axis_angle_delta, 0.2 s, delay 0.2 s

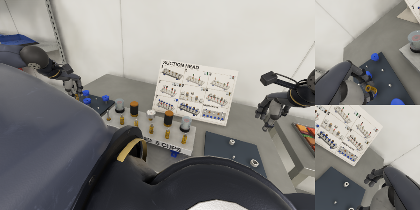R 489 -443 207, 0 0 -100, 100 -2 0, 52, tips 15 13 124, 24 80 126, 6 80 126, -10 40 66, -21 39 60. L 456 314 132, 0 1 -100, -100 -5 0, 8, tips 15 -35 124, 24 -57 126, 6 -59 125, -10 -42 56, -22 -42 51. Base. Camera 20 -189 489, 81 21 -55, 30 -95 8

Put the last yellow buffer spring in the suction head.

right position: 0.0 0.0 0.0; thumb: 0.0 0.0 0.0; index: 0.0 0.0 0.0; middle: 0.0 0.0 0.0; little: 0.0 0.0 -0.1
left position: -0.6 -9.7 2.4; rotation: -0.01 0.00 -1.00 32.1; gripper: 0.0; thumb: 0.1 -1.0 -0.3; index: -0.1 0.6 -0.2; middle: 0.0 0.4 -0.2; ring: 0.0 0.0 0.0; little: 0.0 0.0 0.0
base: 0.0 0.0 0.0
